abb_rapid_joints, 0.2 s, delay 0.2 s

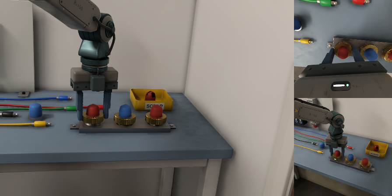R joints -7 49 -13 68 11 64 135, 699 -1 40, 0 0 -100, 63 -78 0, 57. Torso joints 471. Camera -48 -341 375, 91 24 -33, 29 -95 9
MoveAbsJ [-7.0,48.9,-13.1,68.3,11.1,63.9,134.6], vmax, fine, tool0;
g_MoveTo 56.7;
Set_torso [471.0];

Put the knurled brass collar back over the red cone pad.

MoveAbsJ [-11.2,50.3,-21.0,67.6,17.6,65.4,165.2], vmax, fine, tool0;
g_MoveTo 47.4;
